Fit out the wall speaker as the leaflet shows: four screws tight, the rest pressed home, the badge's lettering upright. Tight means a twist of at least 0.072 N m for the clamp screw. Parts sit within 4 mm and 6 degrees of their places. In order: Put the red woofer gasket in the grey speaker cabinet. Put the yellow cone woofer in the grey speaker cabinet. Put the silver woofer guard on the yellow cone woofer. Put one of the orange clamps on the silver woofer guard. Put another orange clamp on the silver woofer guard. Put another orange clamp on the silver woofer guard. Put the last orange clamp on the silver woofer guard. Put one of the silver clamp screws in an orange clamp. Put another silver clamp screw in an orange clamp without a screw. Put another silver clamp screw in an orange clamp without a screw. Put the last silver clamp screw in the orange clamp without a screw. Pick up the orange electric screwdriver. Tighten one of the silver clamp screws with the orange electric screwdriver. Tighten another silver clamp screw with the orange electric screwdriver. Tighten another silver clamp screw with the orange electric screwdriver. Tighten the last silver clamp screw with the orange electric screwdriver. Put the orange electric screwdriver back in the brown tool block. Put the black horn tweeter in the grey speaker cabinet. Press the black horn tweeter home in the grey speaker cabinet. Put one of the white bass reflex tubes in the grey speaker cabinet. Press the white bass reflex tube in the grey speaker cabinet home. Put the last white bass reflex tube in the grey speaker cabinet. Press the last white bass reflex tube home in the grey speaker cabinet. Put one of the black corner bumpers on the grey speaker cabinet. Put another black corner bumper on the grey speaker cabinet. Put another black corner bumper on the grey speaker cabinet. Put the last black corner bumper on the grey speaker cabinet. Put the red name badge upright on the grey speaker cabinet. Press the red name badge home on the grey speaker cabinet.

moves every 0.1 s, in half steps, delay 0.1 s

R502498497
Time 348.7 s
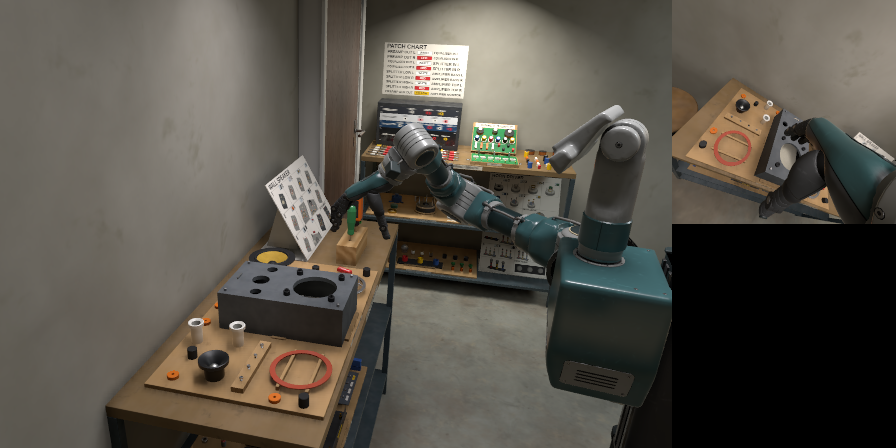C522 R516609523500600500406500535096t515488623i521606624m504606625r487607622l472604602e581606569

Rm500498500
Ri498500500m500481499r500489501l500498501
Ri496500500m500456485r500458494l502476507
Ri495500500m502444462r502436467l506446496
Rm502457456r503447447l507438468
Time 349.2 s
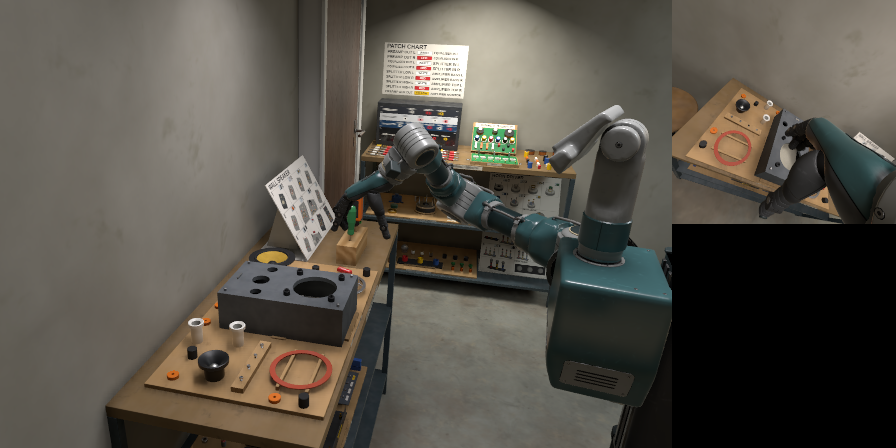C522 R516609524500600500406500535087t515488623i518605624m504574618r487579621l473591608e581606569

R501500496i498500500m502481467r502475452l504461454
Rl501488464
Rm500499493l501500485
Rm500500496r500500498l501500497
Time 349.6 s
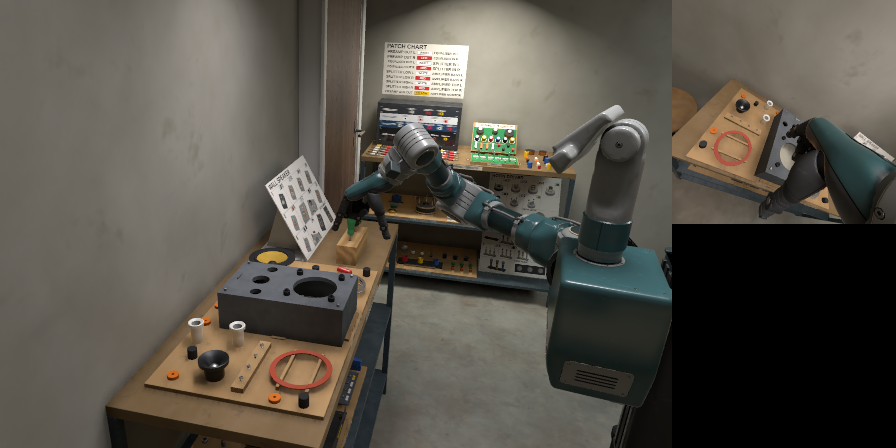C522 R516609523500600500406500535072t515488623i516605624m506544578r490540568l478539564e581606569

R501494498l501500498
R501480498e502482501
R502462497l500500498e503464502
R502452494l500500498e503454502
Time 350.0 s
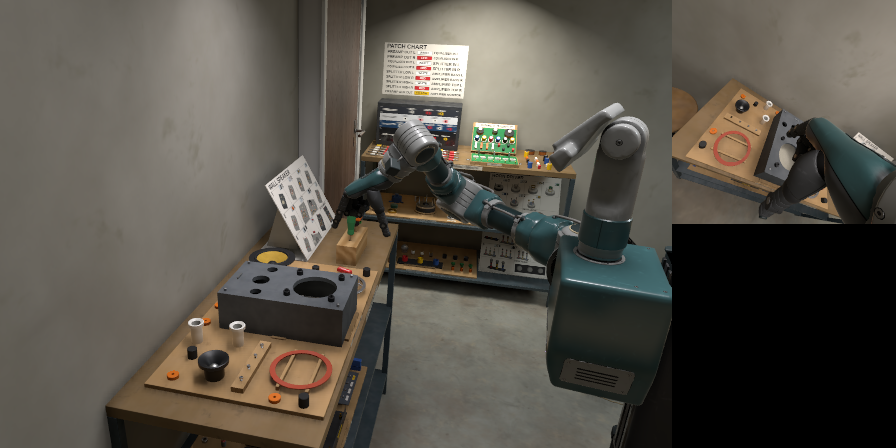C522 R516606524500600500406500535072t515488623i516605624m506544575r490540567l479539562e581605569

R501460496e503462502
R500472497e500476500
Re502492501
R502498497
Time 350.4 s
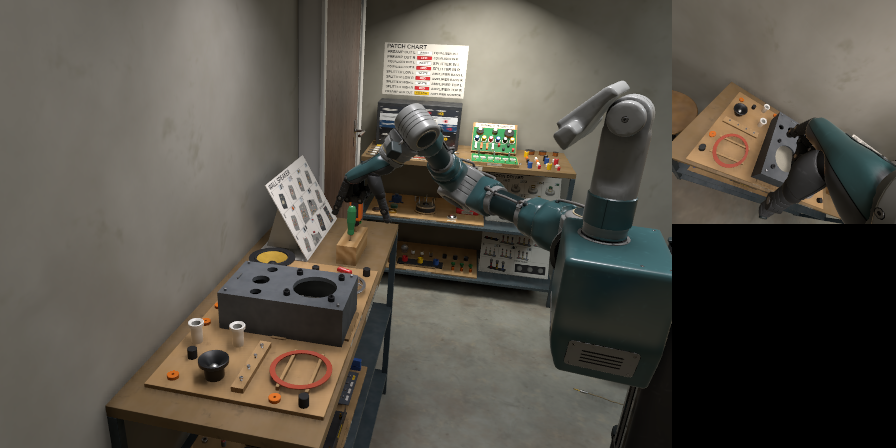C522 R516599523500600500406500535072t515488623i516605624m506544575r490540566l478539560e581597569

hold
hold
hold
hold
B503496503
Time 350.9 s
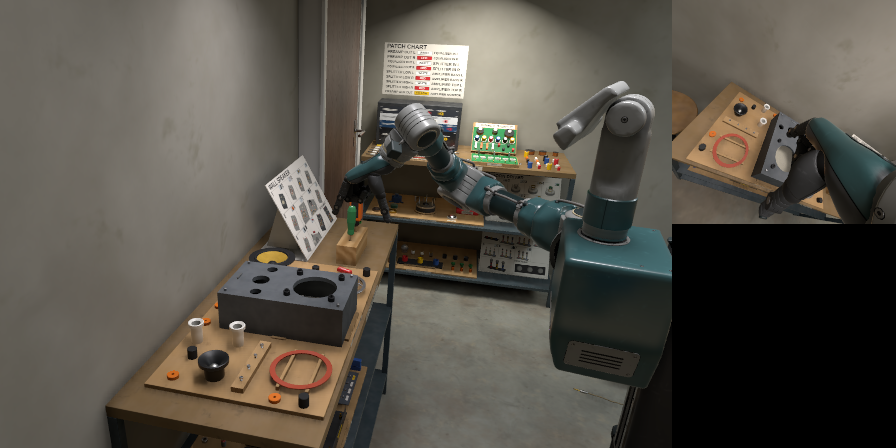C522 R516599523500600500406500535072t515488623i516605624m506544575r490540566l478539560e581597569

B509489510
B517479519
B525470527
B532463534
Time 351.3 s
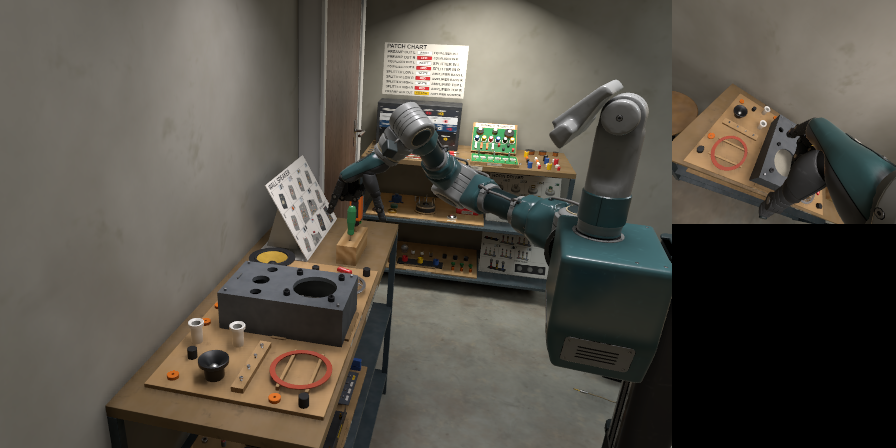C522 R512599525500600500405500532072t515488623i516605624m506544575r490540566l478539560e577597573

B537457539
B541453543
B544450546
B545449548
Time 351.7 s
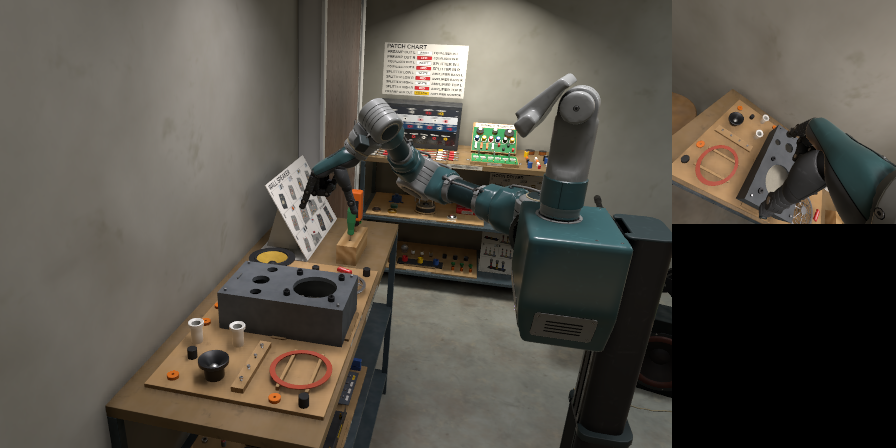C522 R496599535500600500402500522072t515488623i516605624m506544575r490540566l478539560e557597587

B545450548
B543452545
B539456541
B534460536
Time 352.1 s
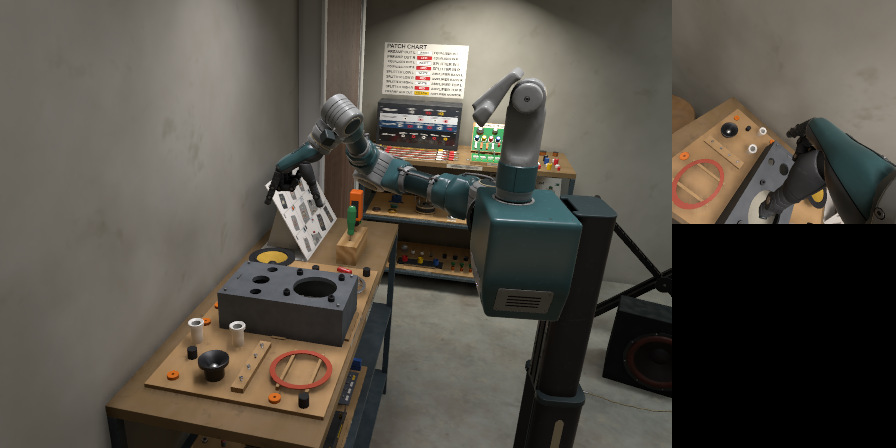C522 R476599542500600500400500509072t515488623i516605624m506544575r490540566l478539560e530597602

B528467531
B521474524
B514484516
B506492507
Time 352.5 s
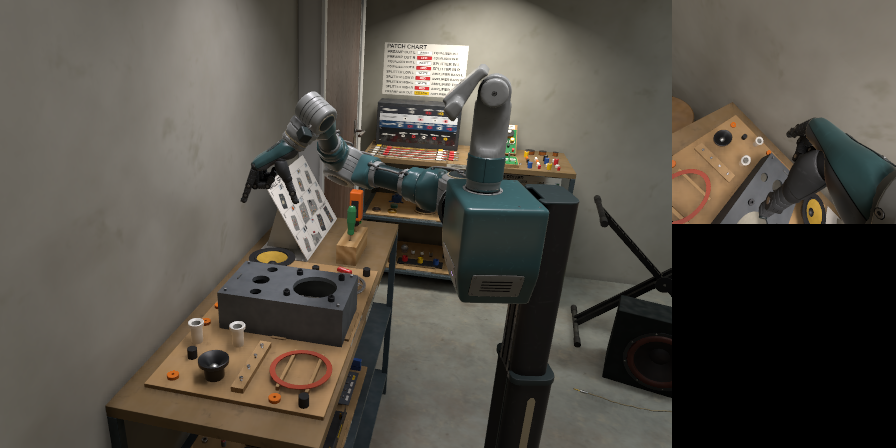C522 R464599545500600500400500500072t515488623i516605624m506544575r490540566l478539560e510597609

hold
hold
hold
hold
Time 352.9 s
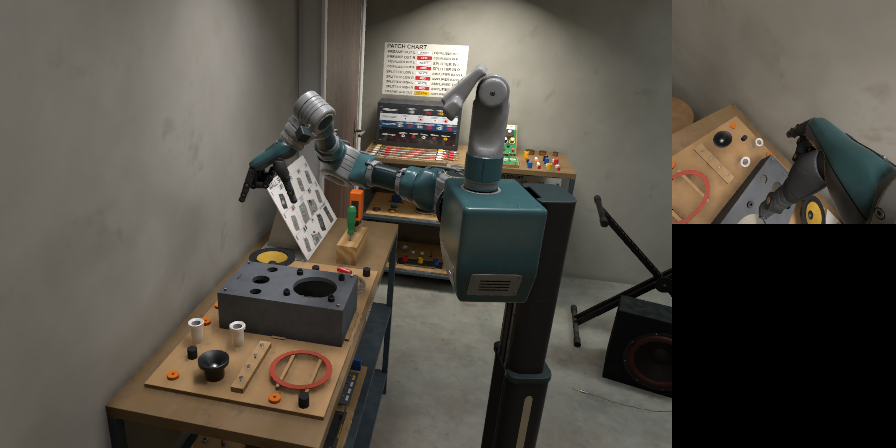C522 R464599544500600500400500500072t515488623i516605624m506544575r490540566l478539560e508597610

hold
hold
hold
hold
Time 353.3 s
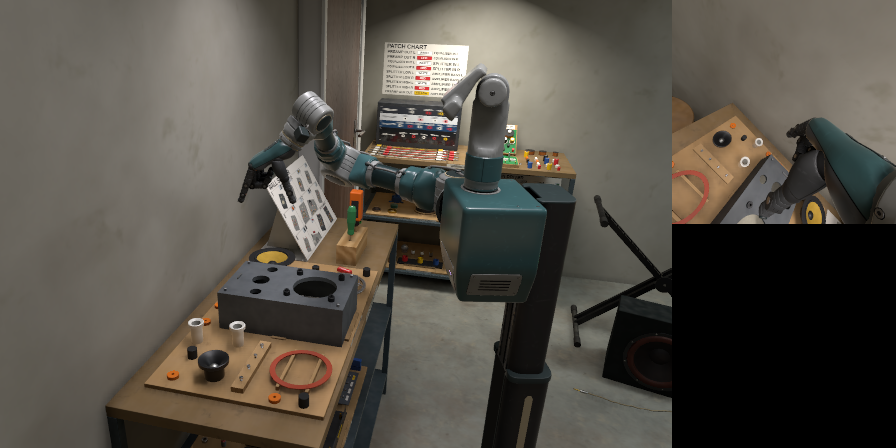C522 R463599545500600500400500500072t515488623i516605624m506544575r490540566l478539560e508597611

Re507490508
Re516470518
Re528452529
Re532444530
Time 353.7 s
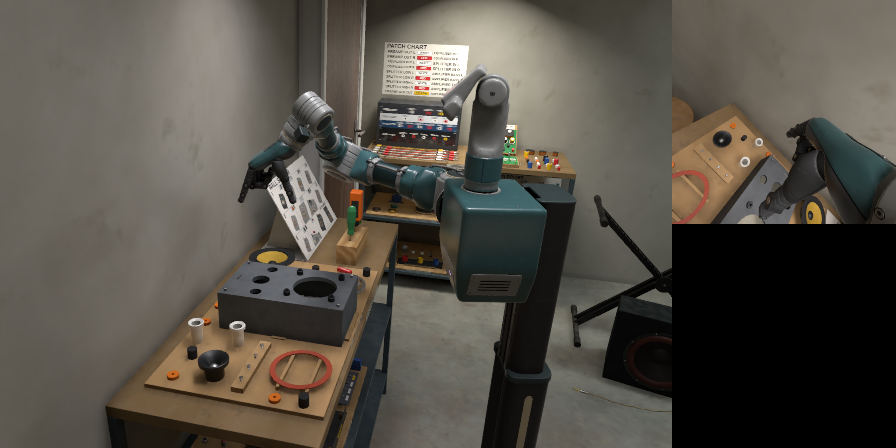C522 R463599545500600500400500500072t515488623i516605624m506544575r490540566l478539560e509595612

Re533442526
Re532442520
Re532446518
Re532448515
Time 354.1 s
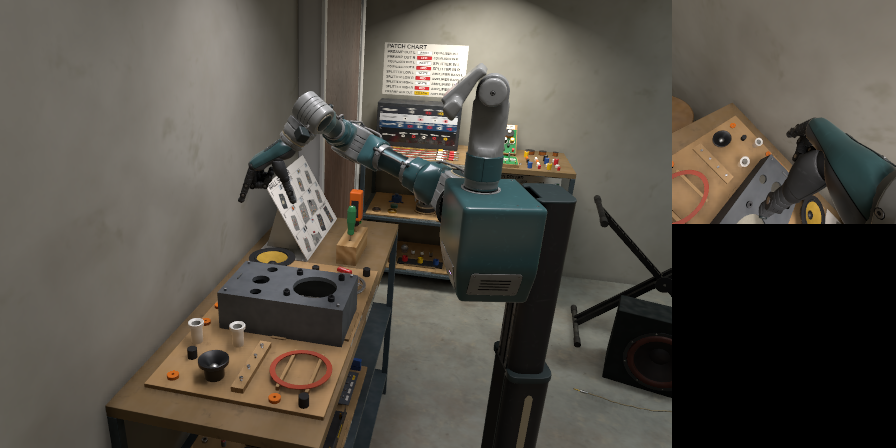C522 R463599545500600500400500500072t515488623i516605624m506544575r490540566l478539560e515583617

Re533448510
Re534446509
Re532450505
hold
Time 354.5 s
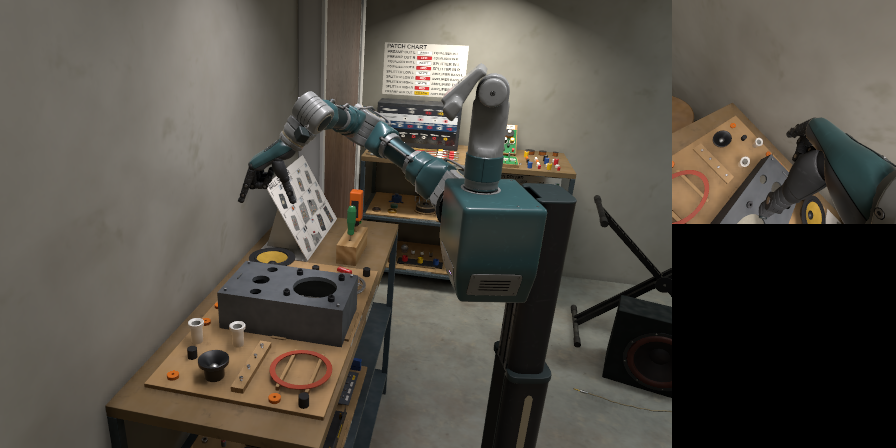C522 R463599545500600500400500500072t515488623i516605624m506544575r490540566l478539560e521572619

hold
R501500498
hold
hold
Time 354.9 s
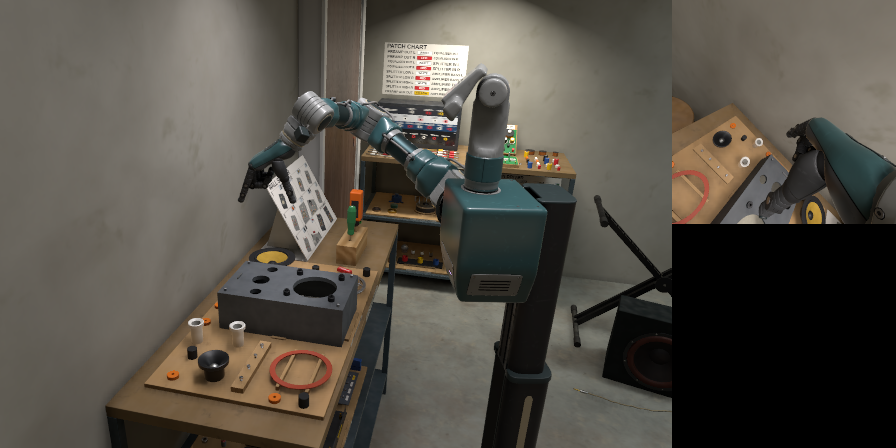C522 R463599545500600500400500500072t515488623i516605624m506544575r490540566l478539560e523568619

R507510491500496500500t500501500i500499500
R509526482500488500500t500506502i499494502
R515552468500478500500t500511501i499489501
R520574455500468500500t500514501i500485499e491528505
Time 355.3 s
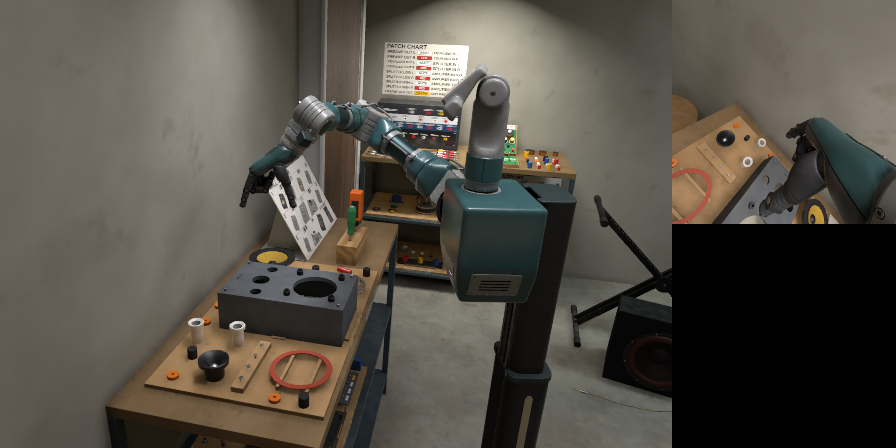C522 R464603543500600500400500494067t515491624i515602625m506544575r490540566l478539560e523569619

R525592443500462500500t500512498i500488496
R527598440500460500500t500509494i500490490
R528600438500458500500t500510487i501489484
R527596440499458502500t500511484i501489486
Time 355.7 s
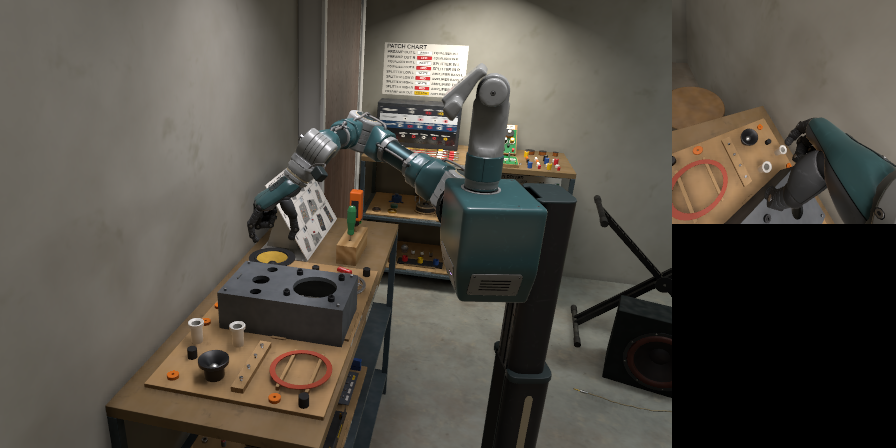C522 R468621532501600500405501469043t515507621i515584619m506544575r490540566l478539560e520576619

R527596440499458502500t500510487i501490492e474544487
R527598440499458502500t501511493i501490498e474540485
R523598442500458500500t501510498i500495500
R522598443500458500500t501504500i501495500
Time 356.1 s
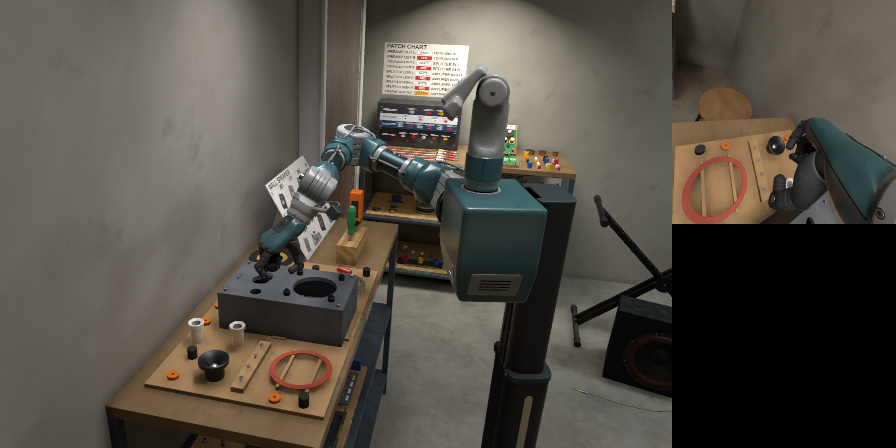C522 R473641521500600500418500443022t516520607i517571608m506544575r490540566l478539560e514584616

R521600445499460502500
R522602446499460502500t500499500
R521604451500458500500t500501500i500499500e474556469
R519606456500458500500t501503500e476548466
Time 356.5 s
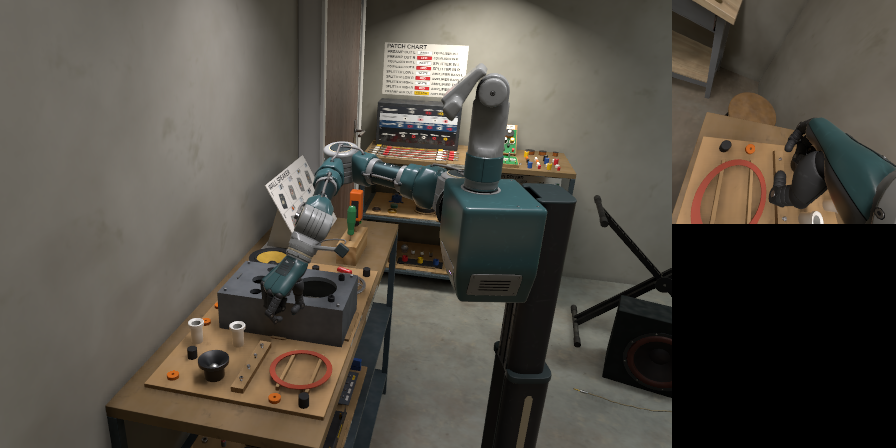C522 R477661510500600500438500422018t517523607i518568608m506544575r490540566l478539560e507595610

R514610466499458502500t500501499i500498499m500500499l501500499e481548470
R511610476497458500500t500503498i500496498m500500498r500501498l501500498
R508598486497464500500t500501500i500499500m500499500r500501500l500500499
R507580491499470502500t500503500i500498500m500500499r500500499l500500499
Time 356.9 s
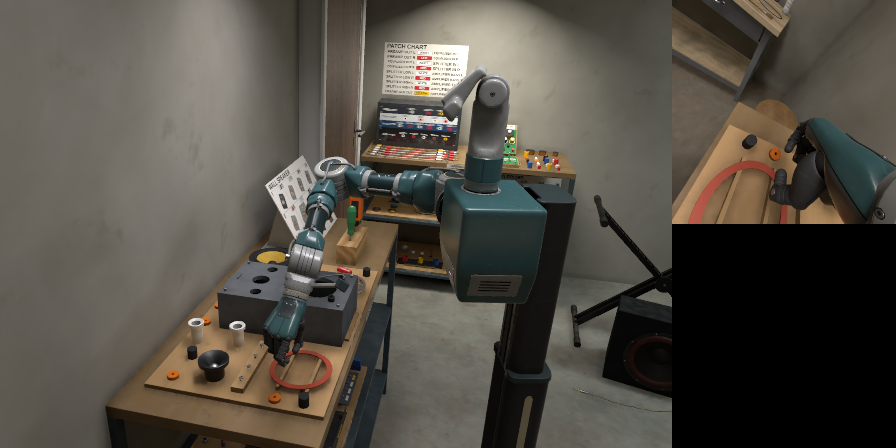C522 R479683504500600500463500407014t517526606i518566607m506544573r490540566l479539559e503605603

R505556494500480500500t500500501i499502501m500500501r500500501l500500501
R502534497500488500500
R500514500500494500500
R503504500i500501500
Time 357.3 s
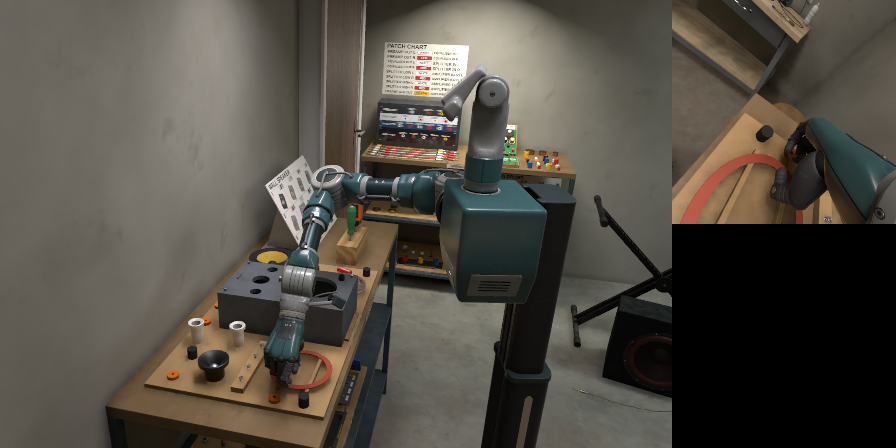C522 R480694503500600500476500403014t517526606i517567608m506543574r490540566l479539560e501610599

hold
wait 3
R504498495
hold
hold
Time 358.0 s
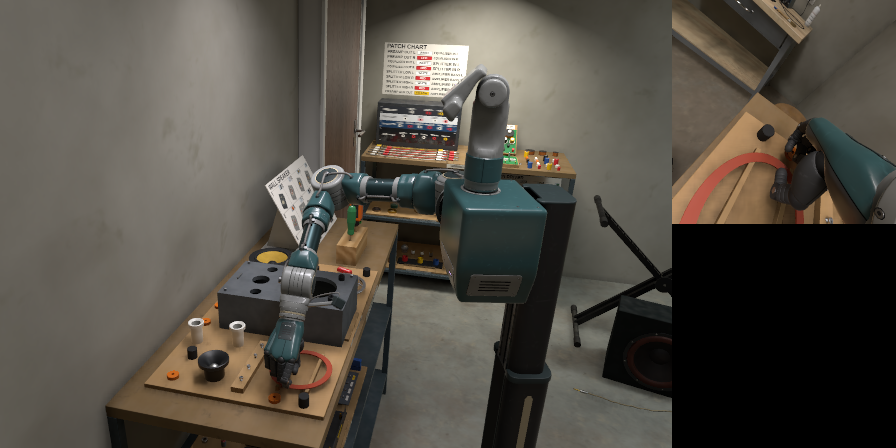C522 R480694503500600500476500403014t517526606i517568608m506544574r490540566l479539560e501610599

R504500498
hold
hold
R501512498
R501524498e497510490
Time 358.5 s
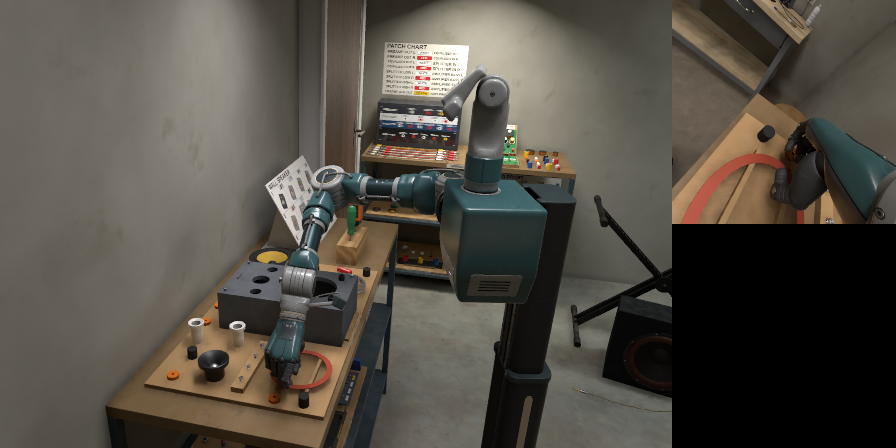C522 R480694503500600499476500403014t517526606i517568608m506544574r490540566l479539560e501610599

R502532497
R502528497
R503518500
hold
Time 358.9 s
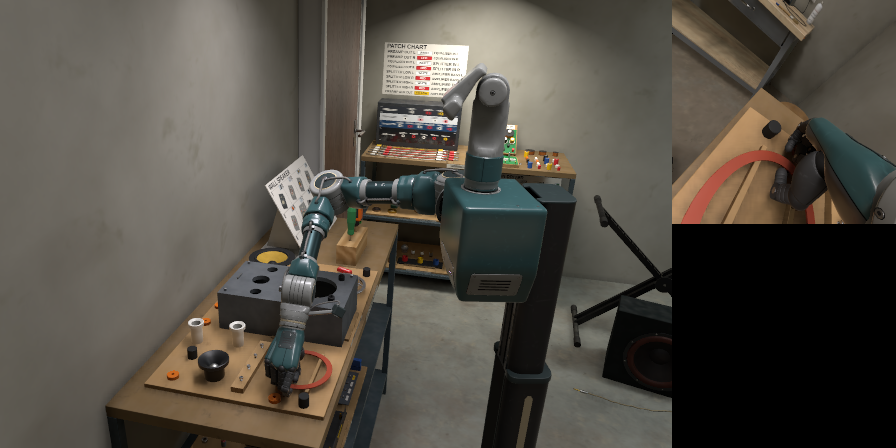C522 R480700503500600500476500403014t517526606i517568608m506544574r490540566l479539560e501613597

hold
Rt500503500i500497500
Rt500505500i500495500
hold
Ri501495500
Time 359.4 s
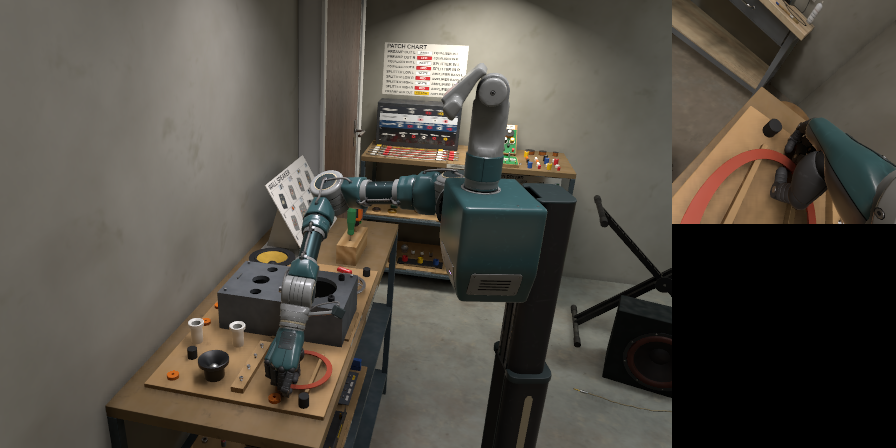C522 R480700503500600500476500403011t517528607i517566608m506543574r490540566l479539560e501613597

Ri501495500
Rt501501500i501495500
Rt500502500i500495500
Rt500503500i500495500
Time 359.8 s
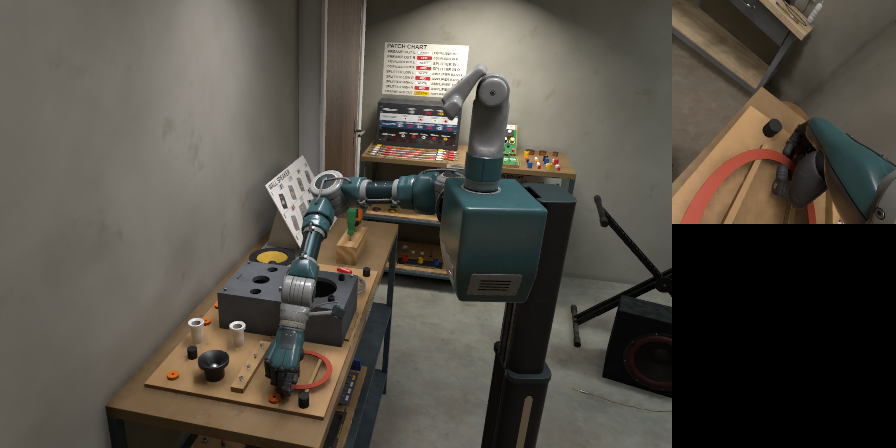C522 R480700503500600500476500403005t517531606i518560608m506543574r490540566l479539560e501613597

Rt500504500i500495500
Rt500500499i500499499
Rt501503498i501496497m500500499r500500498l500500498
Rt501506496i501494495m500500497r500500497
Rt501507496i501493496l501500497
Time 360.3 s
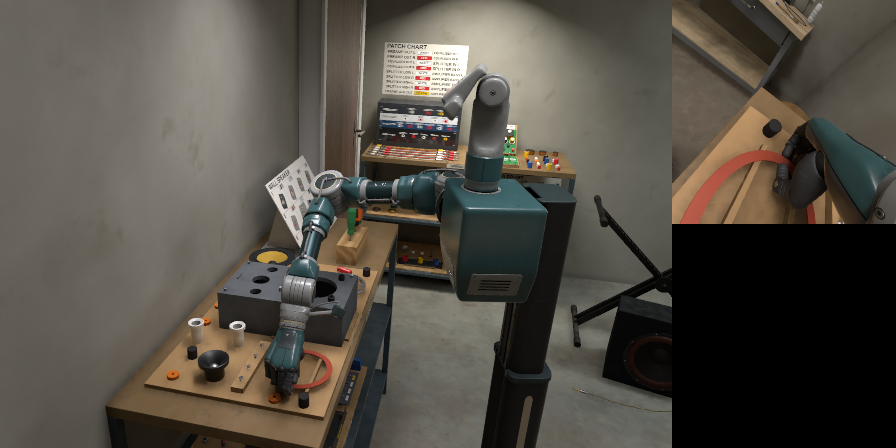C522 R480700503500600500476500403002t517533606i518557608m506543574r490540566l479539559e501613597

Rt500506497i501494497m500500497r500500497
Rt500503499i501496499m500500497r500500497l501501498
Rm500500497l500500498
R502498497m500500497r500501498l500501498
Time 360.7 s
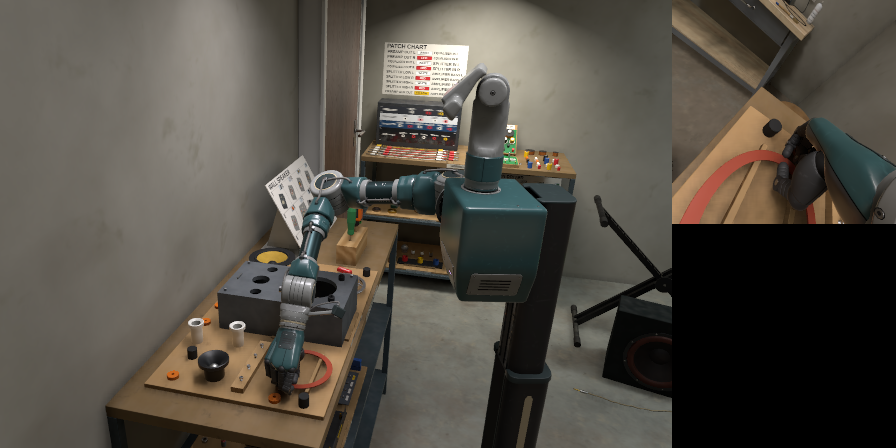C522 R480700503500600499476500403001t518534606i519557608m506544569r490540562l479540556e501613598

R504490498
R504476498
R501456498
R501444498
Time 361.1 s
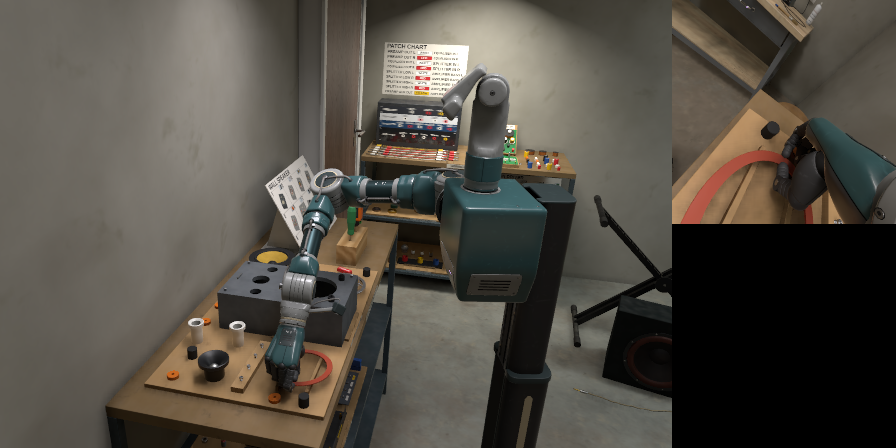C522 R480695503500600499476500403001t518534606i519556608m506544567r490541560l479541554e501611599

R500440497
R501444496e499464504
R500456497e499468502
R503472500
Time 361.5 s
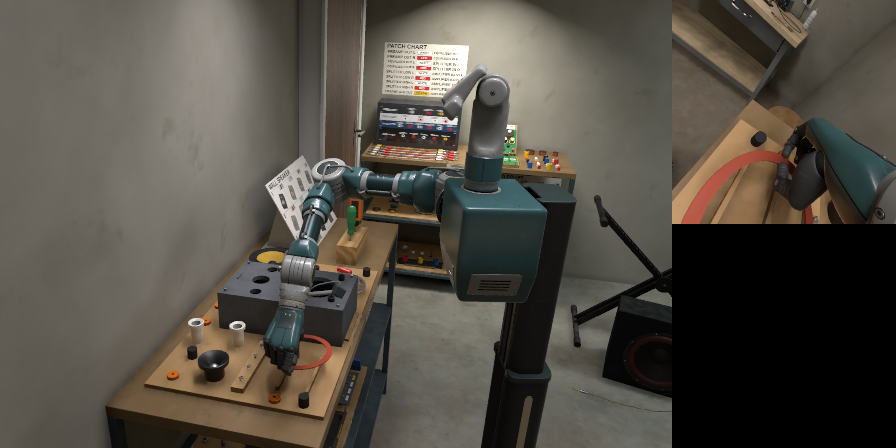C522 R480685503500600499476499403001t518534606i519556608m506544567r490541560l479541554e501605600

R503486500
hold
hold
hold
R503486500
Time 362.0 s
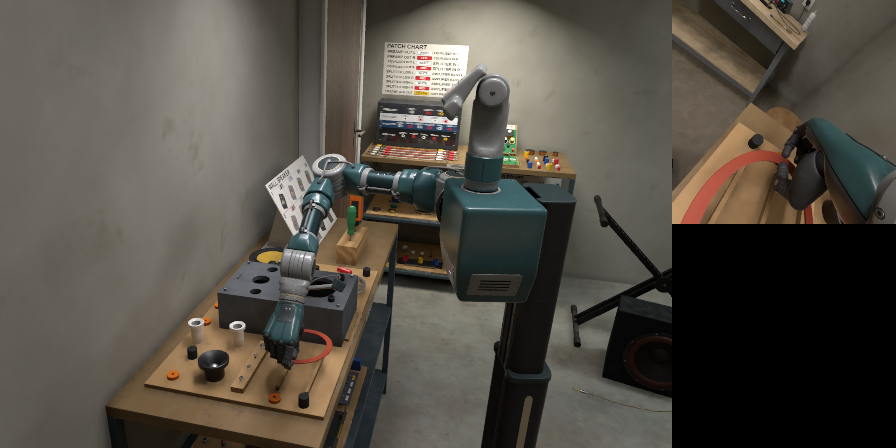C522 R480683503500600499476499403001t518534606i519556608m506544567r490541560l479541554e501602600

R503466502
R505440517
R507426536
R507432569
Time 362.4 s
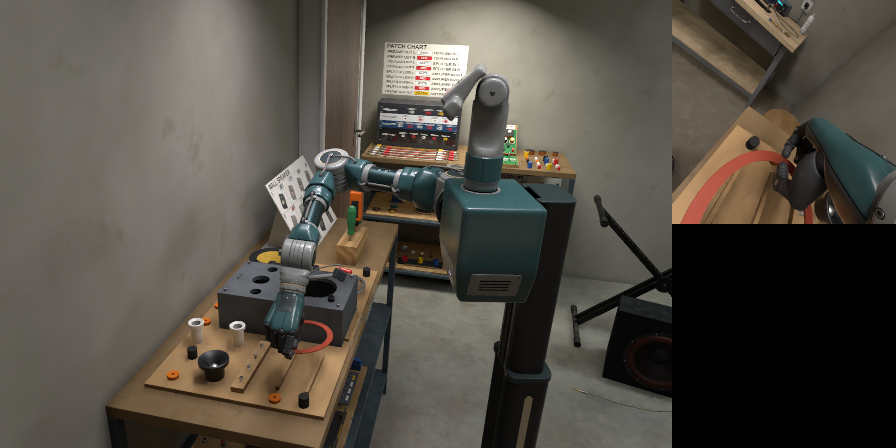C522 R480675505500600500476499403001t518534606i519556608m506544567r490541560l479541554e502599603

R510454597e564472584
R513476612
R515486616
R514494615
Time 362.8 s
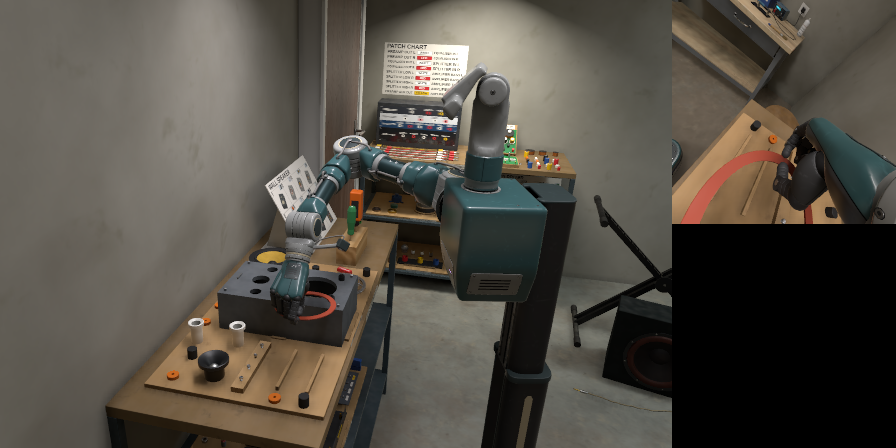C522 R482666525500600499476499403001t518534606i519556608m506544567r490541560l479541554e515593618

R512494614
R510494613
R511492608
R511496593
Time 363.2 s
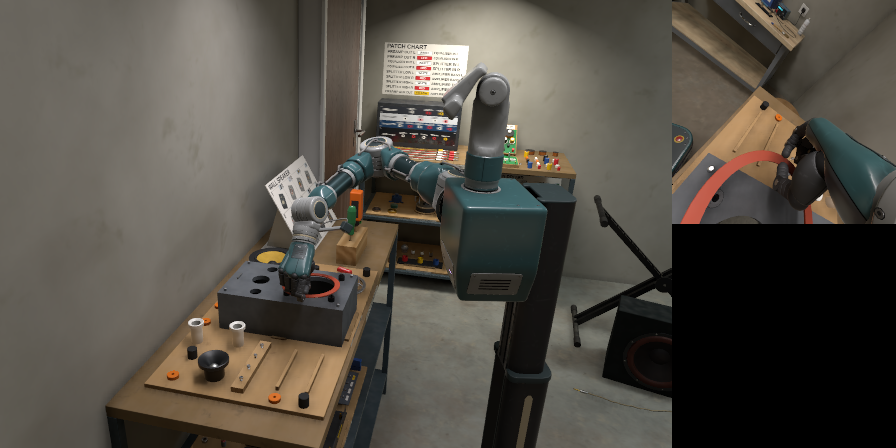C522 R484665548500600499476499403001t518534606i519556608m506544567r490541560l479541554e534597634

R510502571
R506512541
R506518515
R504514501
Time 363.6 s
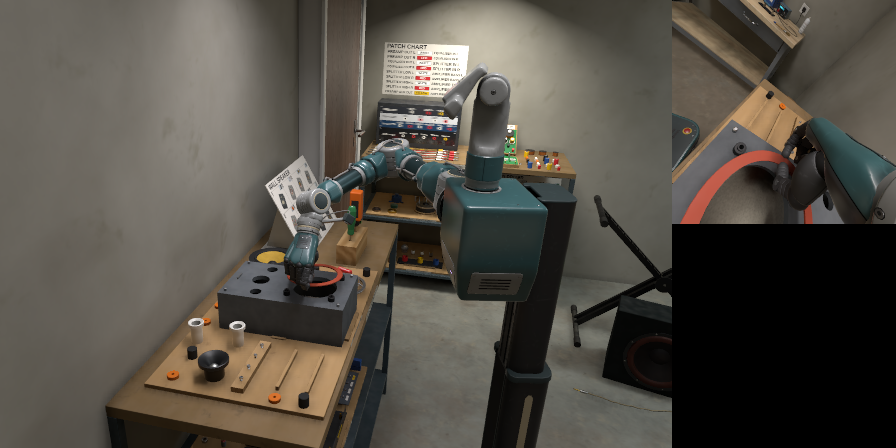C522 R486666561500600499476499403001t518534606i519556608m506544567r490541560l479541554e546599639

hold
R501500498
hold
hold
R502508491
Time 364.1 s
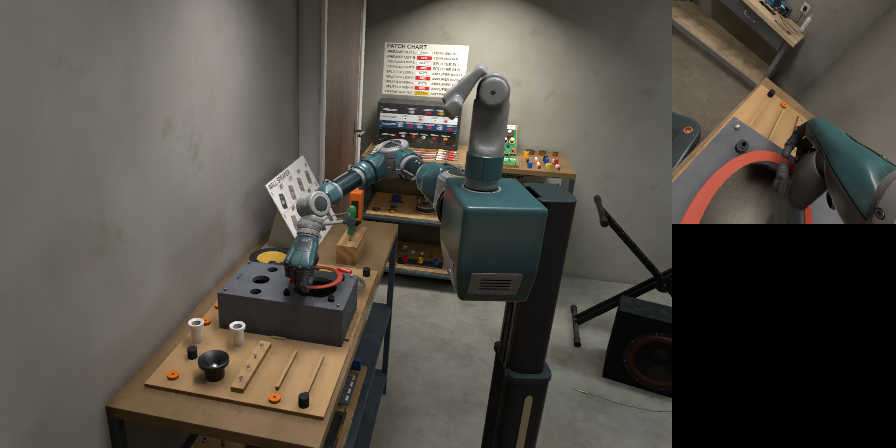C522 R486667562500600499476499403001t518534606i519556608m506544567r490541560l479541554e546599639

R503516487
R504524488
R503526492
R504524498
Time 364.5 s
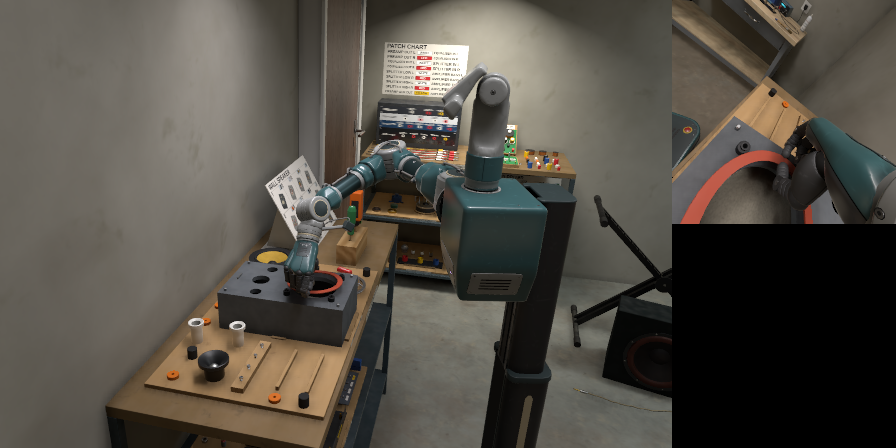C522 R486671560500600500476500403001t518534606i519556608m506544567r490541560l479541554e545600639

R504518498e496496499
R504510498
hold
hold
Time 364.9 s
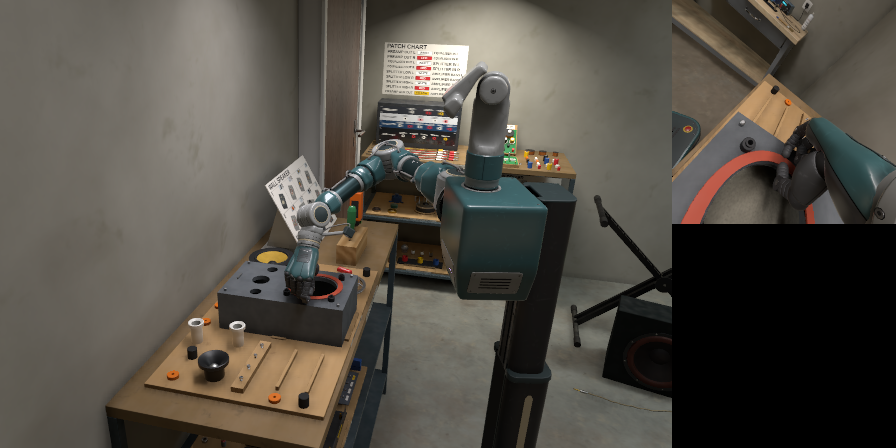C522 R486674560500600499476500403001t517534606i519556608m506544567r490541560l479541554e544600638

hold
Rt501502499i500497499m500500501
Rt500501500i500499500m500500501
Rt500499500i500501500m500500499
Rt500498500m500500499
